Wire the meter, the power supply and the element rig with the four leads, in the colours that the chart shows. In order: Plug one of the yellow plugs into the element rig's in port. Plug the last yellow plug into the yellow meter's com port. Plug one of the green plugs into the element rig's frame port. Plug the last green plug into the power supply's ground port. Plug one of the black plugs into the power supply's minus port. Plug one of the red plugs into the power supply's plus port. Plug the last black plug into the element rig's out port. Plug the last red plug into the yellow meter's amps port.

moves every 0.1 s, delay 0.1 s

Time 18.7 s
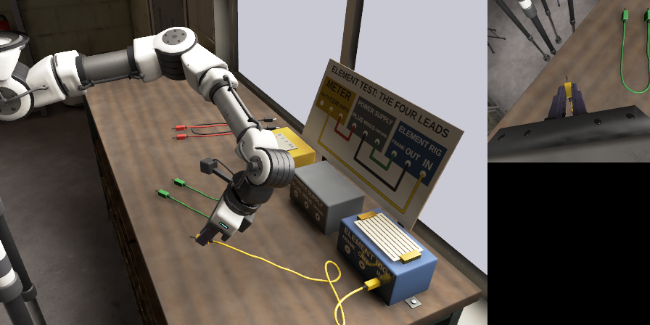C533 R484651414445582516527500596012e470579478

R491478548500520501500
R492481555501530500500
R495487555501538500500e487481524
R499491551501542500500e487482521
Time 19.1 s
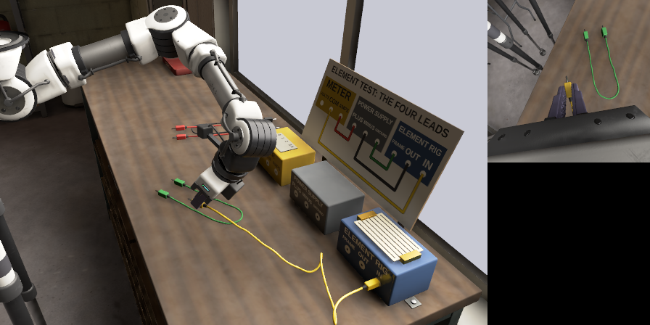C533 R481643434454582533558500581012e466571489

R503494548501544500500e485484523
R506497546501545500500e483485525
R508499545501544500500e479484529
R511502542500544500500e475485532
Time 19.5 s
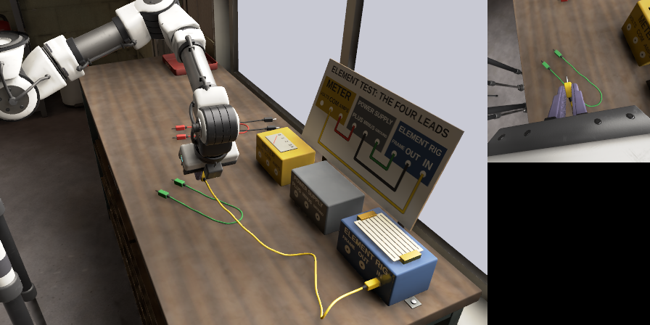C533 R482641455484582555596500529012e459564499

R513505540500545500500e470487536
R515510538500545501500e468503544
R517514536500544500500e463515550
R519519534500543500500e458525552
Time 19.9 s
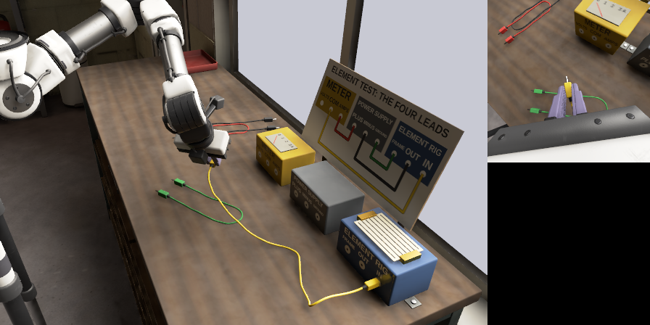C533 R488644472520582553593501464012e447560516

R521524531500543500500e454522547
R525530530500540499500e454516539
R528533529500536499500e461513528
R528528524499523500500
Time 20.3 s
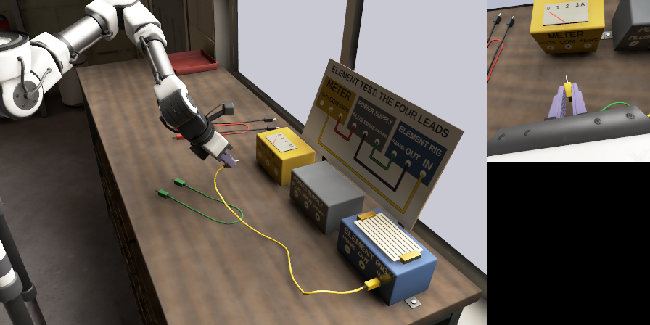C533 R496653484545582535561501421012e428569535

R527520519499510500500
R521511511500503500500
R515503506500501500500
R509500503
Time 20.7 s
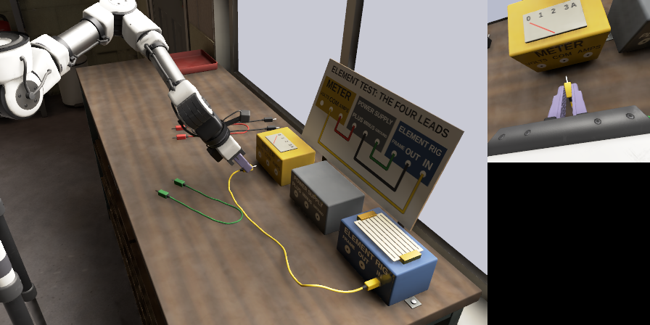C533 R508662492552582524542500409012e423574539

R506499503
R503500501
hold
hold
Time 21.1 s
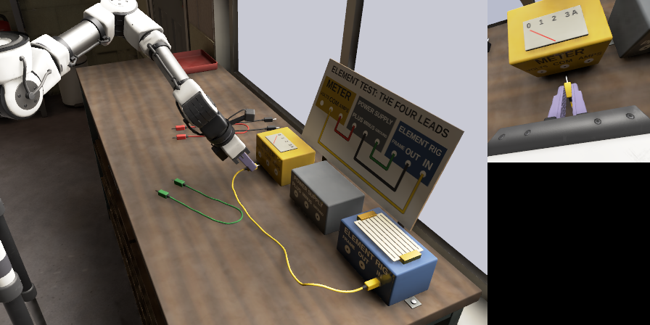C533 R510662493552582524542500409012e424574539

hold
R503500501
R506499502
R507499502
R506499502
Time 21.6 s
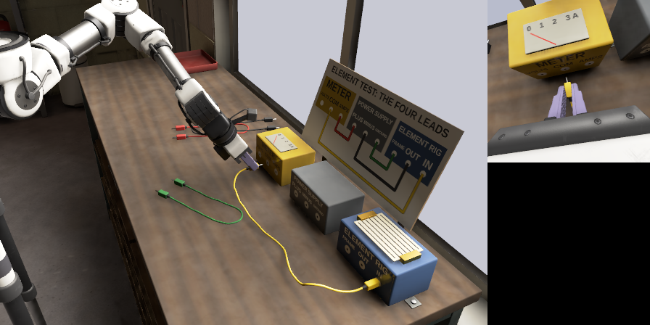C533 R512662494552582524542500409012e425574538

R505499502
R505499501
R505500501
R504500502
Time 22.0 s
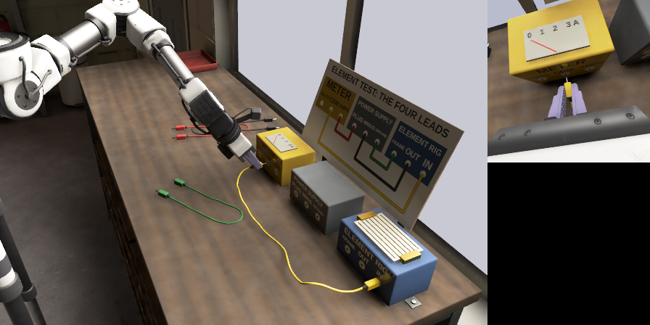C533 R514661494552582524542500409012e425574538

R504500503
R504500503
R504500502
R504501502
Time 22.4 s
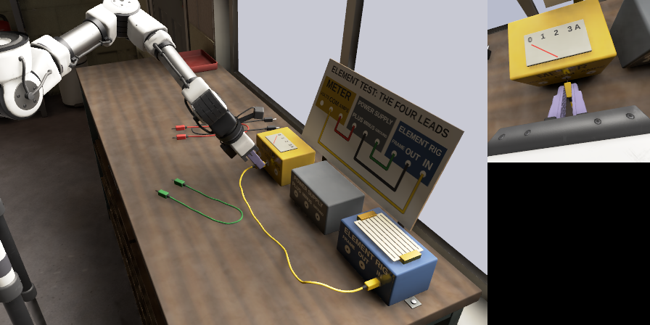C533 R516661495552582524542500409012e426574538

hold
hold
hold
R503500502
R506500503
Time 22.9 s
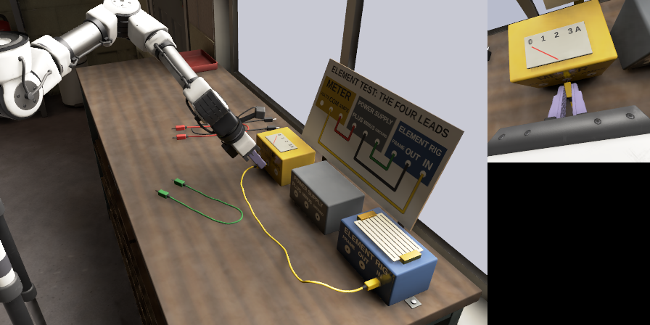C533 R516661496552582524542500409012e426574538

R508500504
R510500504
R509500504
R507500503
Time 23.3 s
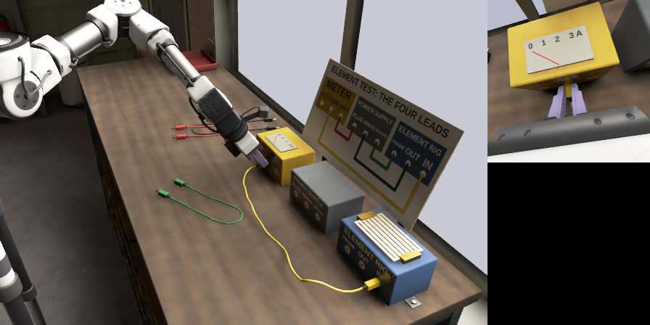C533 R518661497551583524542500409012e427574537

R505500502
R502501501
R500501500
R499501499
hold
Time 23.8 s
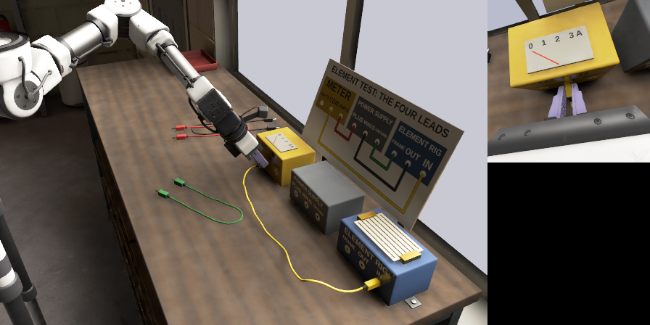C533 R518661497552582524542500409012e427575537

hold
R499501499500500500520
hold
hold
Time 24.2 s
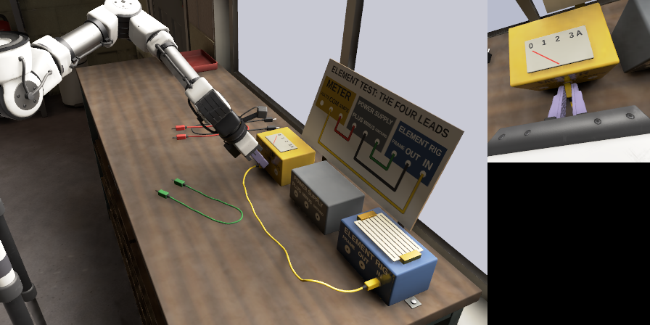C533 R518661497553581525542500409012e427575537

hold
hold
hold
R496494498e498491499
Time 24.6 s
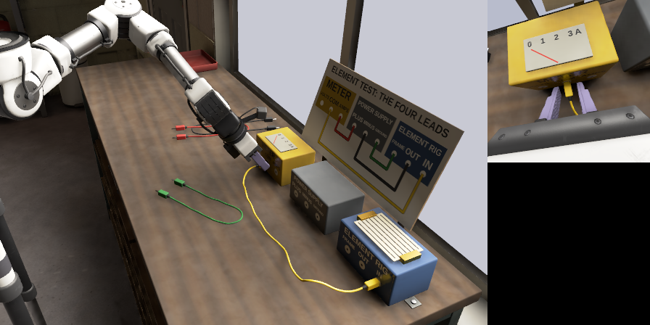C533 R518662496552582524542500409032e427575537

R489484495
R481475492500493500504
R474470491500479500500
R471473491500467500500
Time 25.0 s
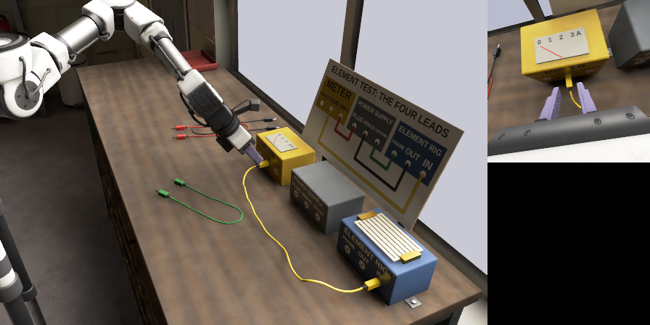C533 R511654494550582528549500413032e425570537

R471480492500459500500e526490480
R471486493500454501500e531495477
R472490493500452501500e531502478
R471494491500452501500e528508480
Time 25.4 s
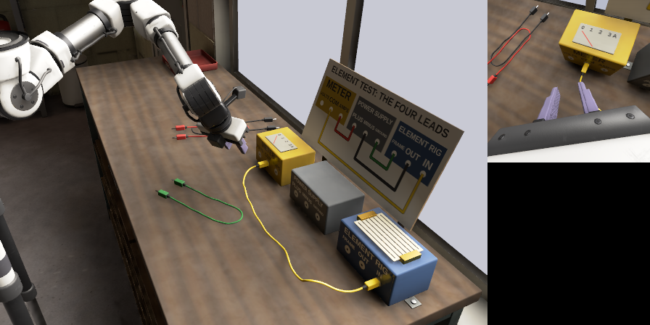C533 R499646490525582551590499457036e433565530

R469498489501452501500e524511483
R469502487501452501500e520502482
R470506486501452500500e515499485
R469511485500453500500e509507494
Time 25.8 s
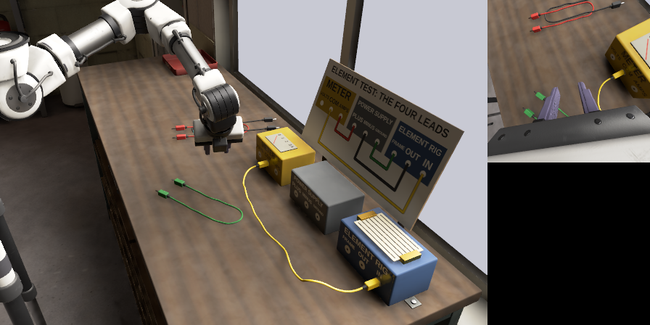C533 R486645486486582555597500526036e443568523

R467517485500453501500e503517504
R469520488500461501500e498519509
R474523492500474501500e495516510
R481521496500486500500
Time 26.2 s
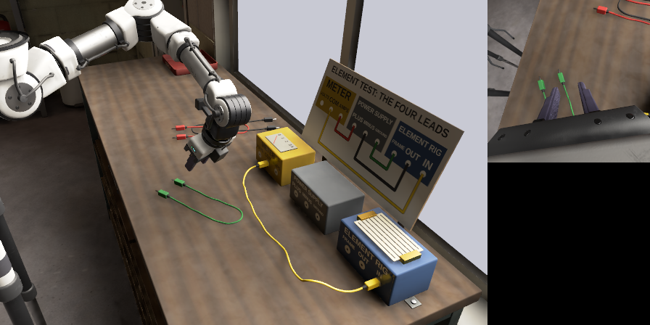C533 R473653480456582537564500577036e445573523

R488514500
R494507502
hold
hold
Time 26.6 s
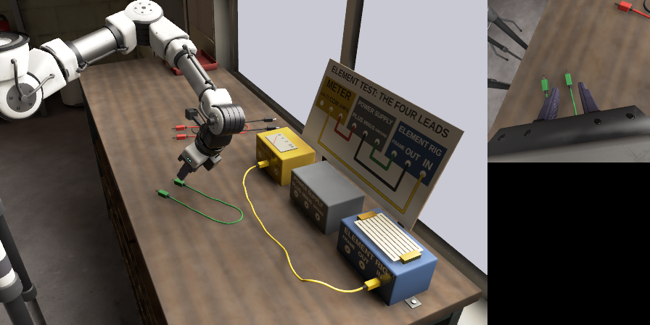C533 R468658480453582534558500582036e443576526

hold
R496507502500499500500
R492514505500497500500
R490516507
R490515507500498500500
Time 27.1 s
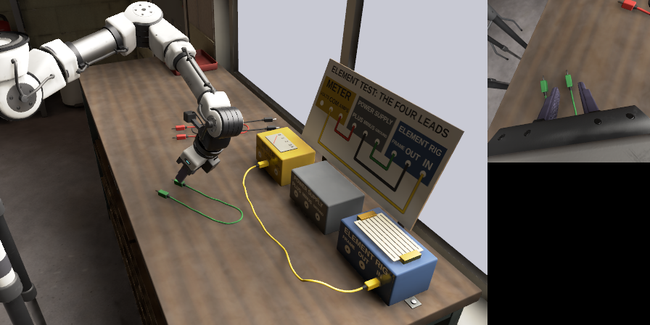C533 R467661481452582533556500583036e442578527

R491512506
R494509504
R497506503
R498505501
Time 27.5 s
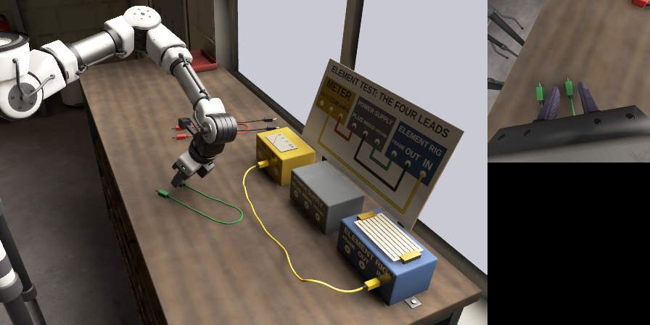C533 R463666483452582532555500584036e440581529

hold
hold
R500500500500500500464
hold
hold
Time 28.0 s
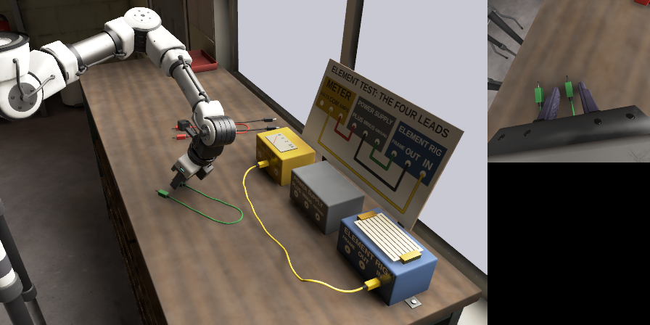C533 R462668484452582532555500584036e440582530

hold
hold
hold
R500499500
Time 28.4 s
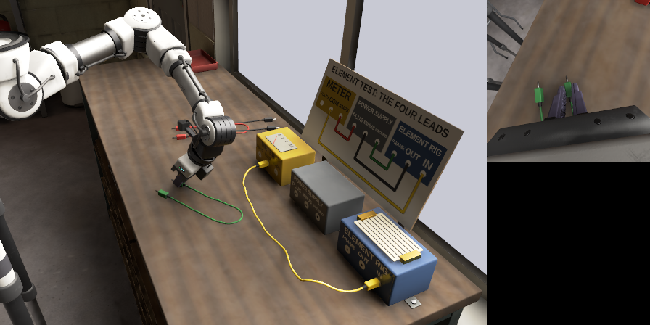C533 R462668484452582532555500584012e440582530

R500495500
R500489501e498490500
R501482501e496486501
R501477500e495485501
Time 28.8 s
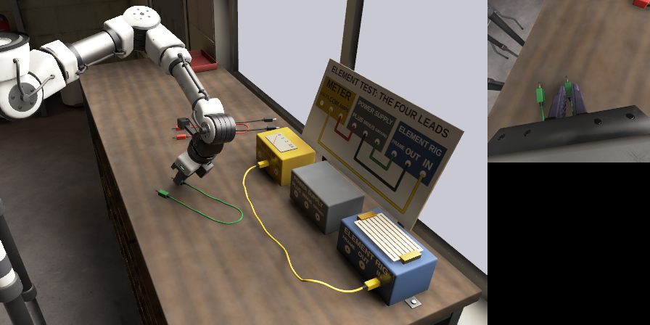C533 R462665484452582532555500584012e439580530

R500475500e495485500
R500476500e495485500
R500485499
hold
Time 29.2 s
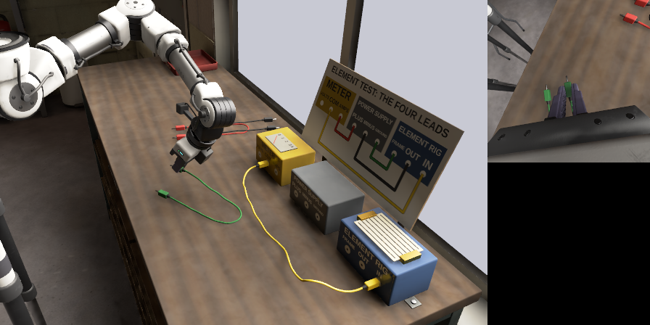C533 R463655484452582532555500584012e437573530

R500500500
hold
R501499499
R506492494
R512484487500501500500
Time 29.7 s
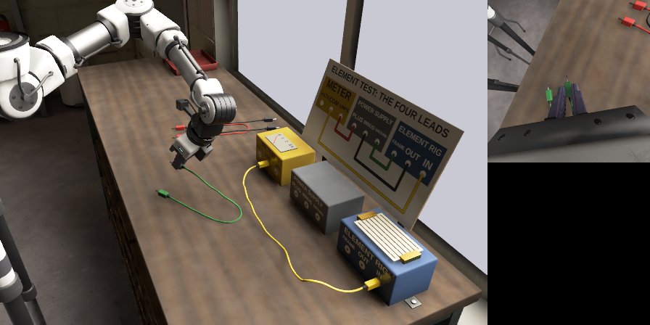C533 R463654483452582532555500584012e437573530

R522479478500505500500
R530478469500510500500e528493471
R536481464500519500500e534495462
R539486461500527500500e534488453
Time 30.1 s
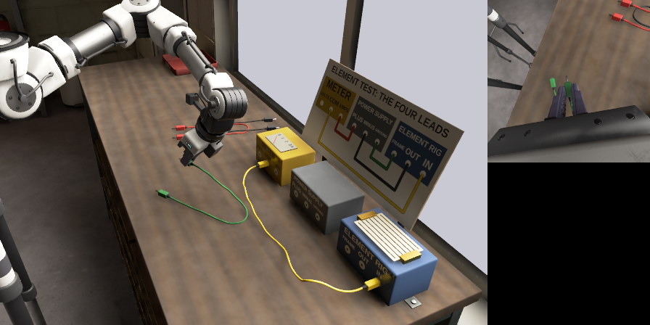C533 R472646475454582535561500579012e445570522

R540492461500532500500e531485449
R541495463500535499500e526491453
R542497466500537499500e520498461
R542498468499538499500e515499466
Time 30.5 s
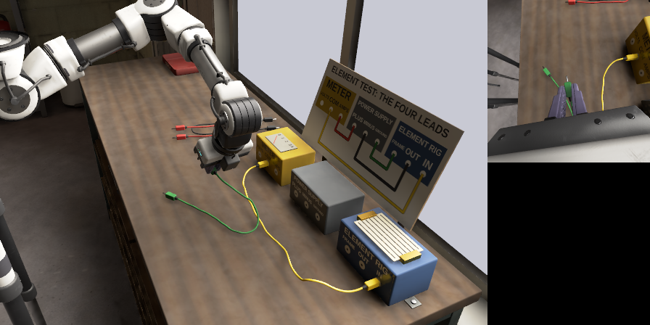C533 R489641458474581552589500545012e459566501

R540500467499539499500e511499472
R538502466500540499500e510500473
R538506465500539500500e508502477
R539509464500539500500e508509483
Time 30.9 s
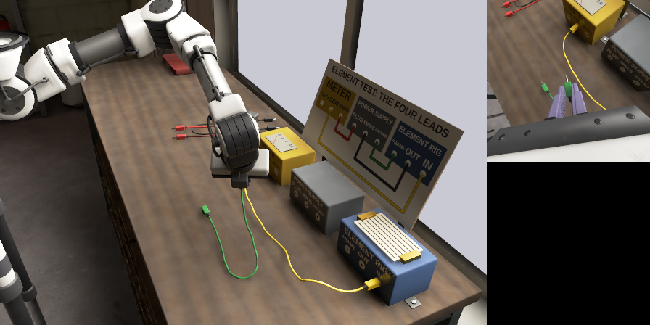C533 R504641445502582557600500496012e465566488

R540511463499539499500e507512488
R540512462499538499500
R540516463499536499500
R539520463499534499500
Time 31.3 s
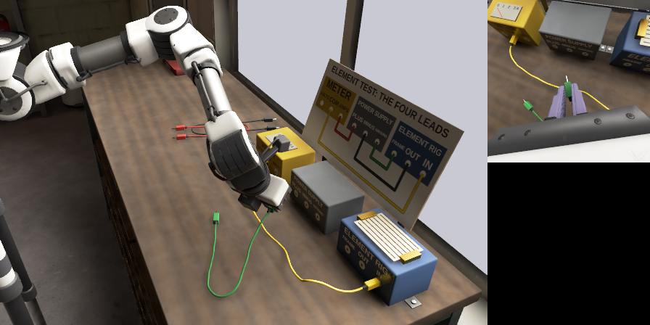C533 R523645428535582545578501437012e468570480

R537526466499529499500e507518486
R535530470500522500500e507521482
R531526480500513500500e506521483
R527520490e504519486
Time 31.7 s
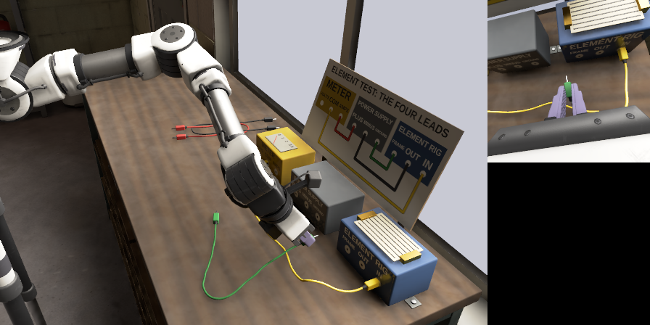C533 R539655413551582527546501411012e471578474

R520513498e502513492
R514508503499500499500e501507497
R509503504
R506501503
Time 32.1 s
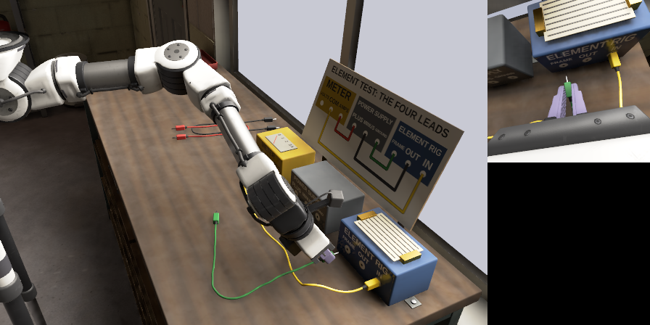C533 R548661410552582524542500409012e472584469

hold
R501500500
hold
hold
R503500502
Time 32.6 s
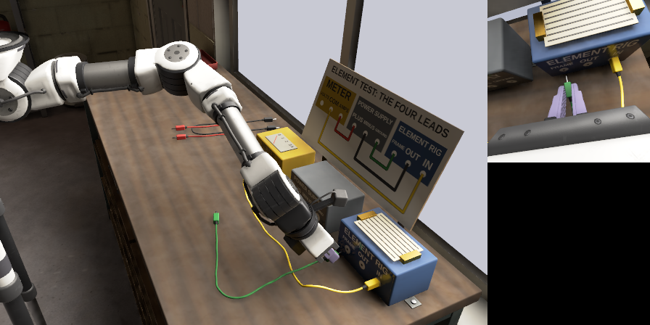C533 R550661411552582524542500409012e472585469

R505500503
R505500503
R504500503
R504500503
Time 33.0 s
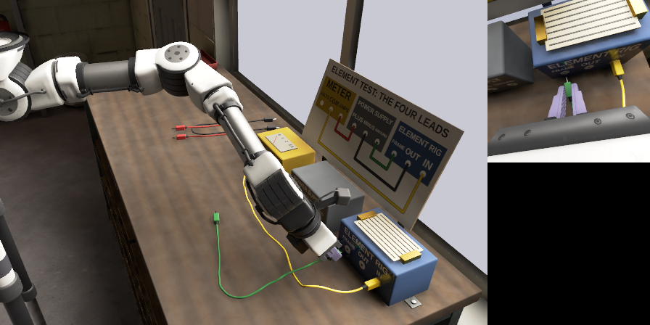C533 R551661412552582524542500409012e472585469

R505500503
R504500503
R504500502
R504500501
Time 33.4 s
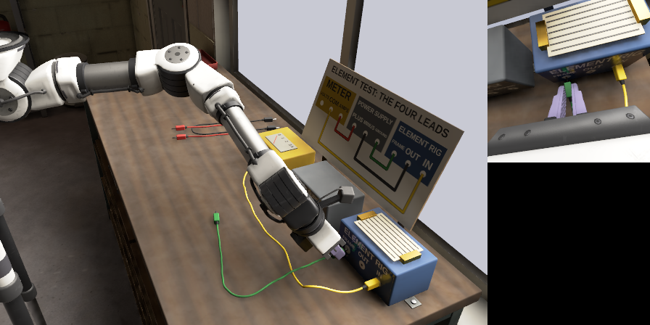C533 R553661413552582524542500409012e472585469

R504500501
R504500501
hold
hold
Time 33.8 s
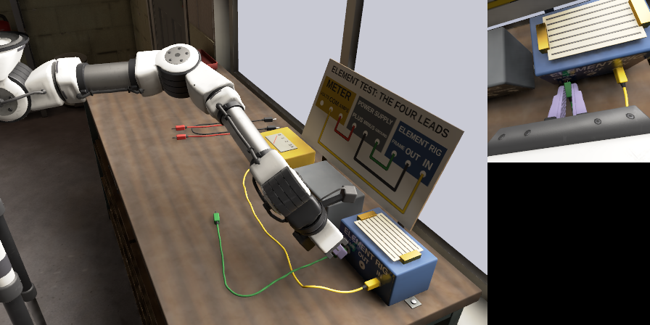C533 R554661414552582524542500409012e472586469

R504500502
R507500503
R510499504
R511499505
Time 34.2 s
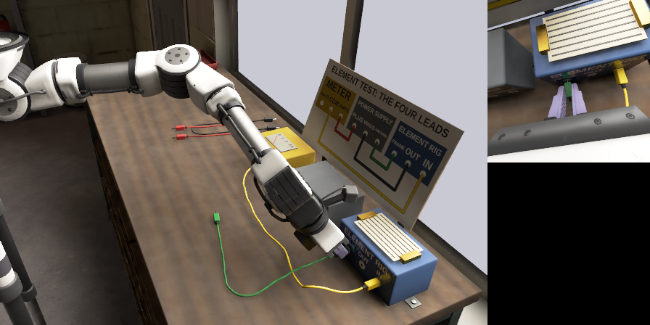C533 R555661414552582524542500409012e472586469

R509499504
hold
R506500503
R504500501
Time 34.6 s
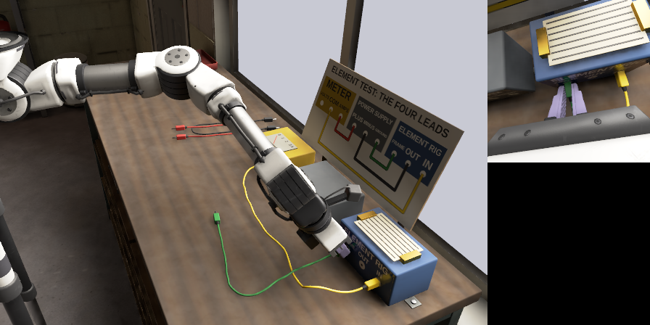C533 R556661414551583524542501409012e472587468

R502500501
R500500500
hold
hold
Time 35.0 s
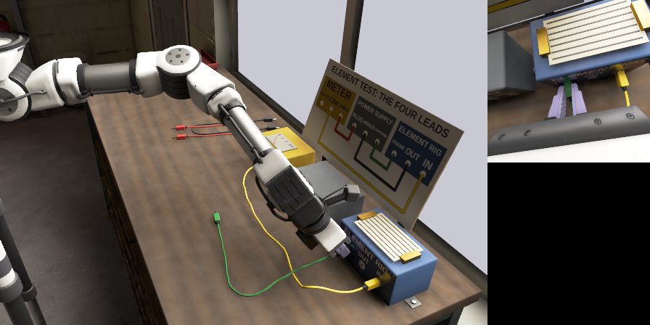C533 R556661414552582524542500409012e472587469

R500500500500500500520
hold
hold
hold
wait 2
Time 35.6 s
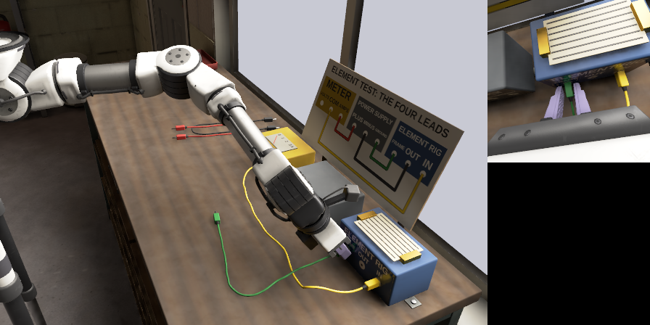C533 R556661414552582524542500409027e472587469

R499498499
R494490497
R487480496500499500504e498482503
R478470500500494500500
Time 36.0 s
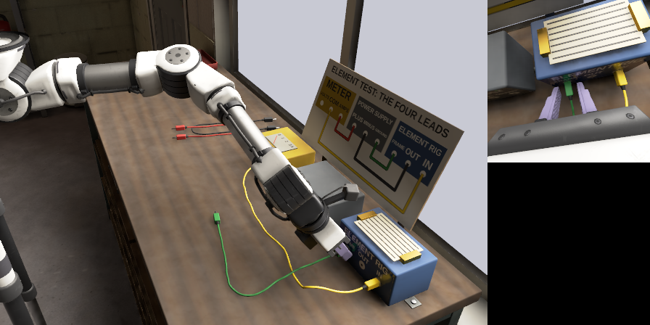C533 R555660414552582524542500409032e472585469

R469464506500487500500
R462465514500478500500
R457470520500470501500e495478503
R453479522500465501500e496483501
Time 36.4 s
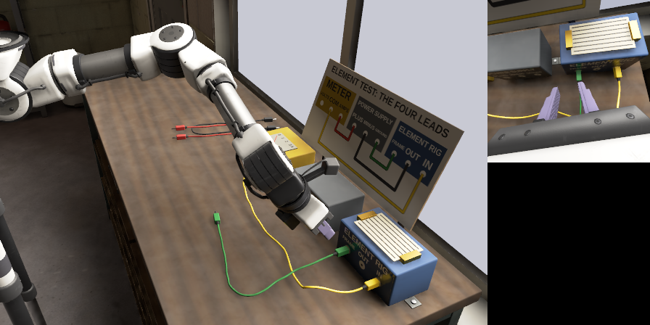C533 R542645416548582533558499418036e470575473

R450486523500463501500e497489502
R449494523501462501500
R450499523501462501500
R451508522501463501500e498499509
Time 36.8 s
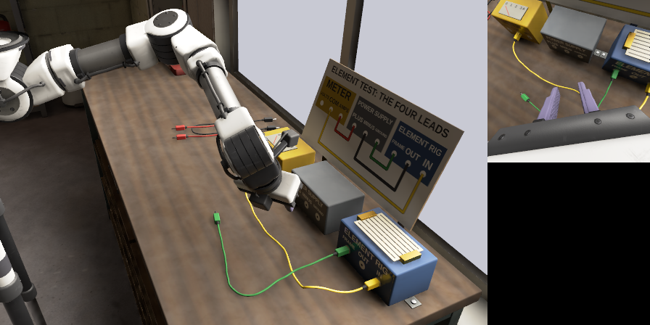C533 R521639425525582552591499458036e469570474

R451518523500465501500e497496511
R453527522500468501500e498504516
R457532520500473501500e499513520
R468532517500484501500
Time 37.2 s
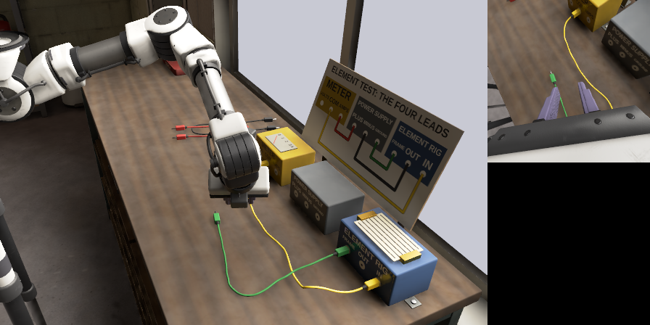C533 R500645435496582557600499507036e468570480

R479527513
R489517508
R496510504
R499504502500499500500
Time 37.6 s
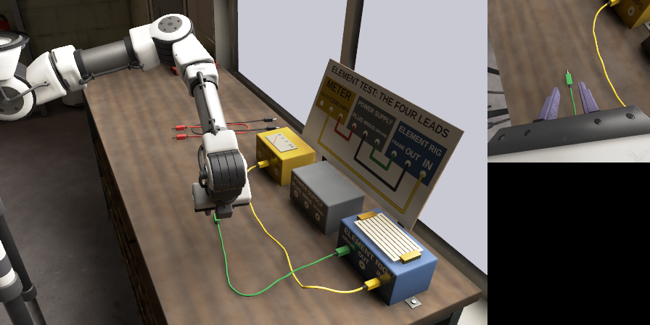C533 R490656440488582556598500521036e468575486

R500501501
hold
hold
R500507505500501500500
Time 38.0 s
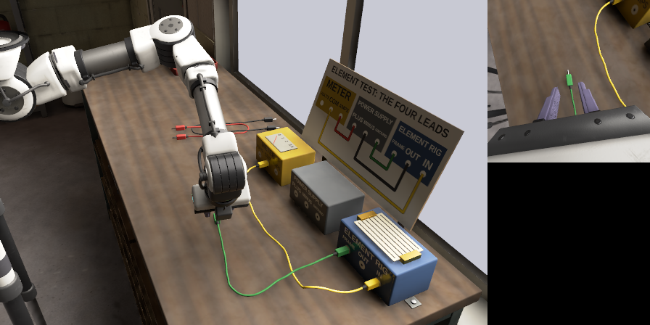C533 R490657441488582556598500522036e468576487

R499515509500502500500
R498518512500502500500e499505506
R498518511500502500500
R499514509
